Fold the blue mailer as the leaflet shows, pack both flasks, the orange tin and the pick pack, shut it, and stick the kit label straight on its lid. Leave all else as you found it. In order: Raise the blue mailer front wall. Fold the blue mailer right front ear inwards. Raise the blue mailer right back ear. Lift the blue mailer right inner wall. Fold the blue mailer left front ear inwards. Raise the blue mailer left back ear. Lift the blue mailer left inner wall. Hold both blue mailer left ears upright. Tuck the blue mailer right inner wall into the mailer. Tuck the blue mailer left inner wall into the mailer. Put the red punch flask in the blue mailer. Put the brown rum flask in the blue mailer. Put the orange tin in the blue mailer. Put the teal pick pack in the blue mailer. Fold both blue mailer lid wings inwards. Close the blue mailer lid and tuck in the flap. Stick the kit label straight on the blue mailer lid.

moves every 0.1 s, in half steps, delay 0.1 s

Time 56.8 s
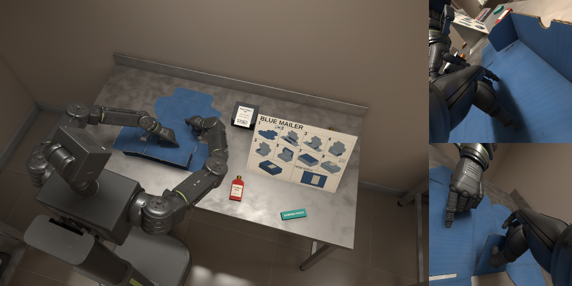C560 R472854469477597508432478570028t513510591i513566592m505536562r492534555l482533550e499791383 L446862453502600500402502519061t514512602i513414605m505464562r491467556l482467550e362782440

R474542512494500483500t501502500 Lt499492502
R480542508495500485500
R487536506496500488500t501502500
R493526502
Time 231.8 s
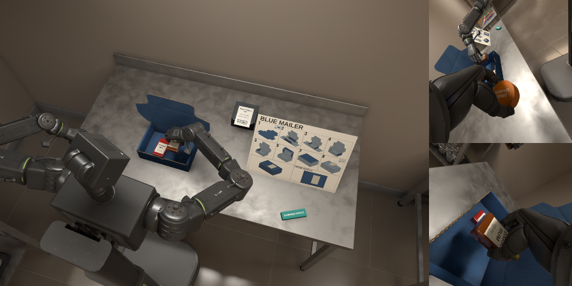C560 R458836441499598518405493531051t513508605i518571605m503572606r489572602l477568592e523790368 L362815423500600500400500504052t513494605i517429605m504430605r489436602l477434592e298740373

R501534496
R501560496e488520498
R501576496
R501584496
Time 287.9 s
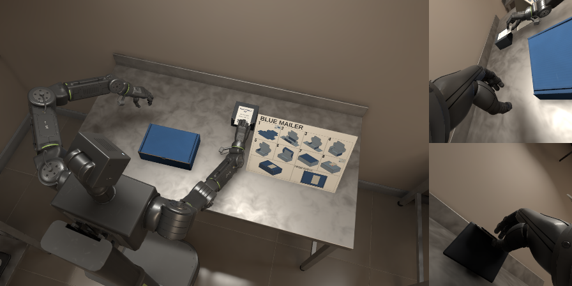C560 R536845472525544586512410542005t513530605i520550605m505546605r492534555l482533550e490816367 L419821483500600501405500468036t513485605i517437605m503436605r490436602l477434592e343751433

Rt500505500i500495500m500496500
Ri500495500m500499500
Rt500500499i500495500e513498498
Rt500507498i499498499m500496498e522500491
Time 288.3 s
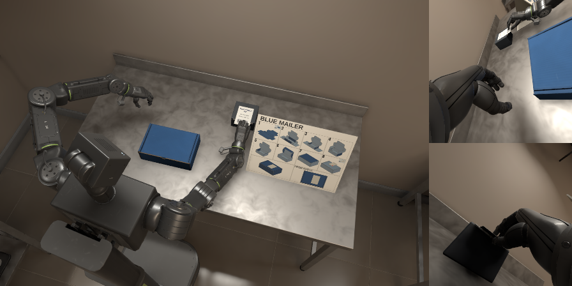C560 R536845472525544587512410542000t513532605i520545606m505544606r492534555l482533550e490816367 L419821483500600501405500468036t513485605i517437605m503436605r490436602l477434592e343751433

Rt501515495i499496498m499492496r500500498l500501499e531500486
Rt502522491i498493496m499489494l501500498e535498485
Ri498492496r500500497l501500498e536494488
R499500497m498488493l501500498e536492490
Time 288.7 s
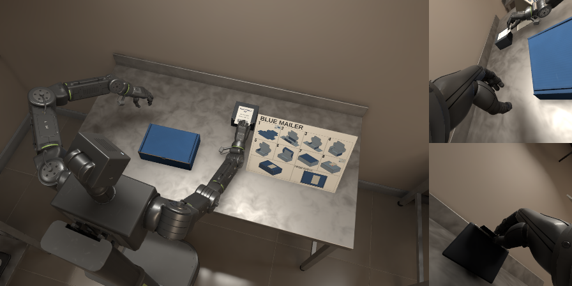C560 R536845472525544587512410542000t513535604i519544605m507544606r492534553l483533548e495816363 L419821483500600501405500468036t513485605i517437605m503436605r490436602l477434592e343751433

Rr500500498l500500498e534490493
Rr500500498l500500498e534488495
Rr500500498l500500498e533486497
Rm496487493r500500498e535484498
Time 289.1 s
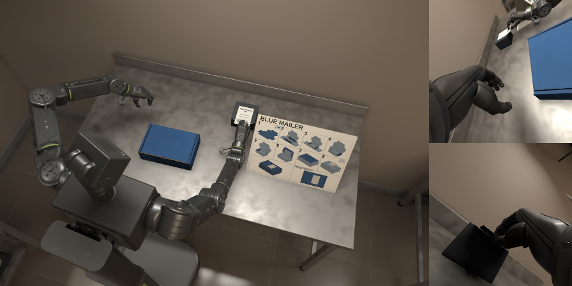C560 R536845472525543587512410542000t513535604i519543604m508544606r492533550l482533545e501815362 L419821483500600501405500468036t513485605i517437605m503436605r490436602l477434592e343751433

Re534482500
Ri499494497r500501498l500501498e533480503
Re532476505
Re531474509
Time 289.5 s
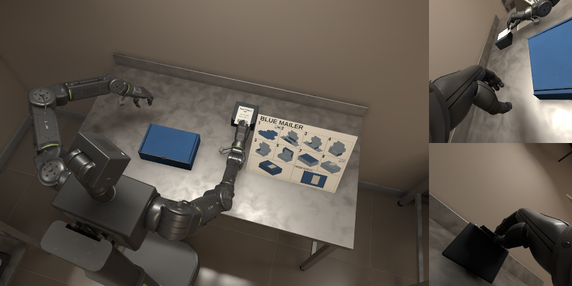C560 R536845472525543587512410542000t513535604i519543604m508544606r492534548l482534543e506812361 L419821483500600501405500468036t513485605i517437605m503436605r490436602l477434592e343751433

Re530472511
Rm496487492r499501499l500501499e527472514
R497496497
R496490494
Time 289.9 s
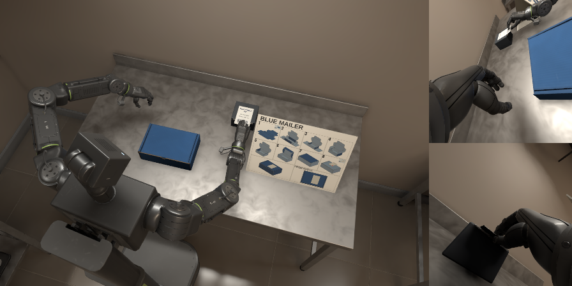C560 R536845472525543587512410542000t513535604i520544604m508544606r491535547l482535543e511808362 L419821483500600501405500468036t513485605i517437605m503436605r490436602l477434592e343751433

R495478492t502519491m496486491r500501499
R494466487
R492438480
R493408474e547498434
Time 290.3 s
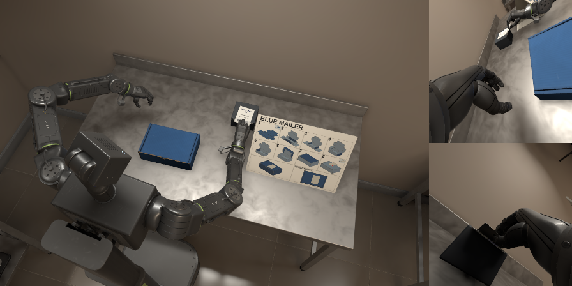C560 R536840471525544586512410543000t513536604i520545605m506543605r492536547l482535542e516808357 L419821483500600500405500468036t513485605i517437605m503436605r490436602l477434592e343751433

R474390471502498501500m498488493e542500430
R446386472502494501500e530504434
R406412476500490500500
R374446484503486499500m499489494
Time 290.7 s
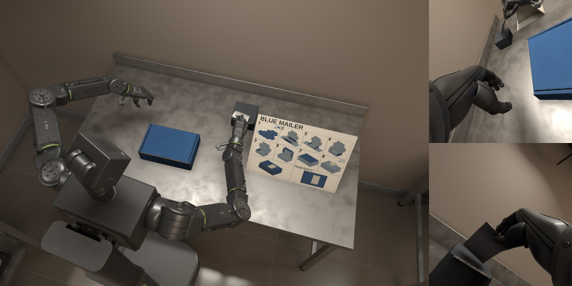C560 R529823466523545586512411543000t513536604i520545605m505542604r492536547l482535542e521809345 L419821483500600500405500468036t513485605i517437605m503436605r490436602l477434592e343751433

R352478491503484499500
R343492494503482499500
R343498494502482501500
R343500492500482500500e454528515
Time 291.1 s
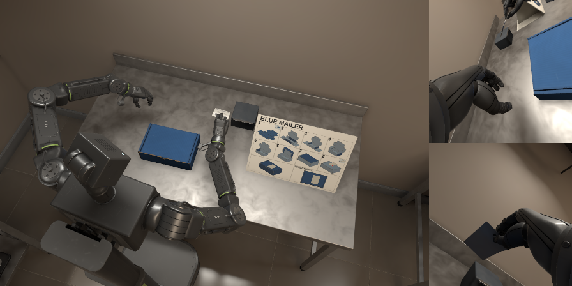C560 R503821465515544589507410544000t514536604i520545605m507542605r492536547l482535542e515815344 L419821483500600500405500468036t513485605i517437605m503436605r490436602l477434592e343751433

R343500492500484500500e451526518
R343500492500484500500e447524523
R343500494502484501500m497488493
R343500494502482501500
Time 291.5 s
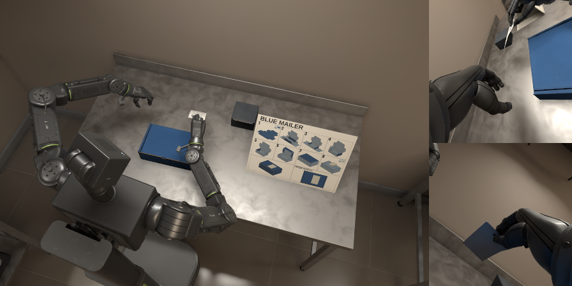C560 R476821464507544589503410544000t514536604i520545605m506542605r492536547l482535542e506820347 L419821483500600501405500468036t513485605i517437605m503436605r490436602l477434592e343751433

R343500494500482500500
R343500492500482500500e435516534
R360500492500484500500e445508535
R386500492500488500500e452504532
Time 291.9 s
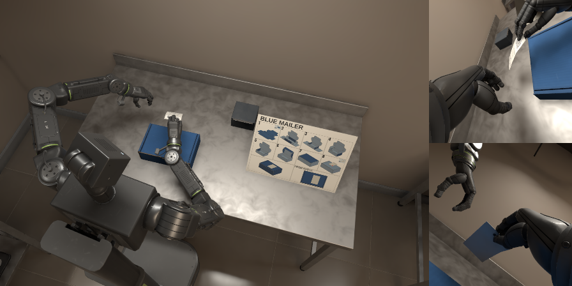C560 R449821462498544590499410544000t514536604i520545605m506542605r492536547l482535542e494823352 L419821483500600500405500468036t513485605i517437605m503436605r490436602l477434592e343751433

R426500494500492500500
R461500496
hold
hold
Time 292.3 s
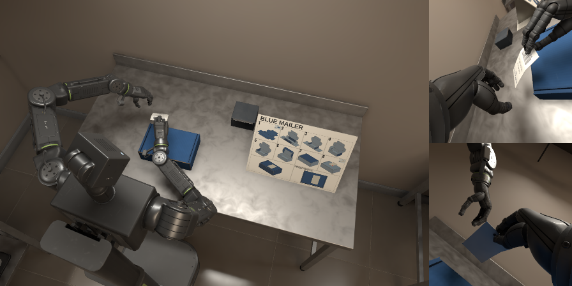C560 R439822462495544590497410544000t514536604i520545605m506542605r492536547l482535542e490823354 L419821483500600500405500468036t513485605i517437605m503436605r490436602l477434592e343751433

hold
hold
B499501498
B495506487
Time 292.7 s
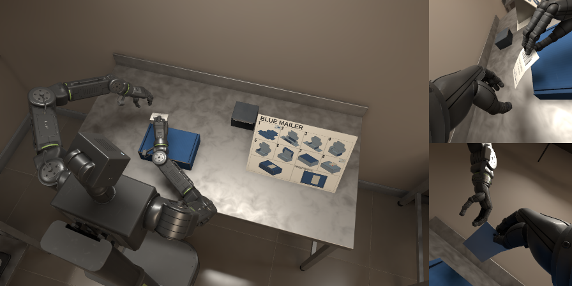C560 R439822462495544590497410544000t514536604i520545605m506542605r492536547l482535542e490823354 L419821483500600500405500468036t513485605i517437605m503436605r490436602l477434592e343751433

R501498496 B488513471
B481521453
B475528441
B473531434
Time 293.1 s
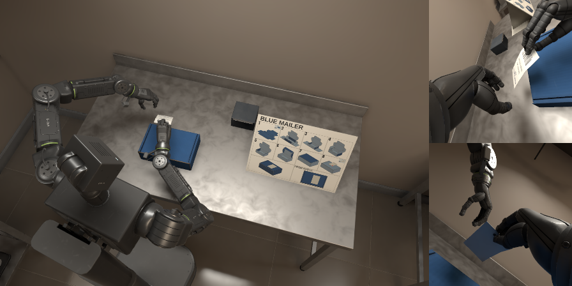C560 R445822455506544590503410544000t514536604i520545605m506542605r492536547l482535542e483823341 L429821478500600501402500480036t513485605i517437605m503436605r490436602l477434592e346751437

B473531434
B476528440
B480523451
B487514468
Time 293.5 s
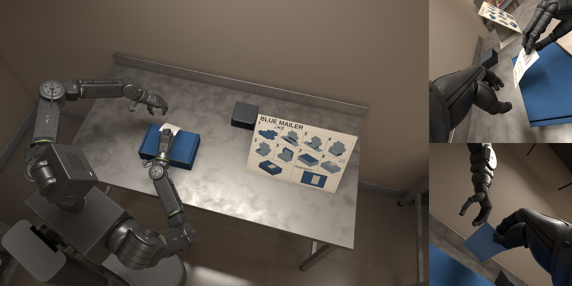C560 R451821443521544587510410543000t514536604i520545605m506542605r492536547l482535542e469823325 L439821469500600501400500497036t513485605i517437605m503436605r490436602l477434592e352751443

hold
hold
hold
hold
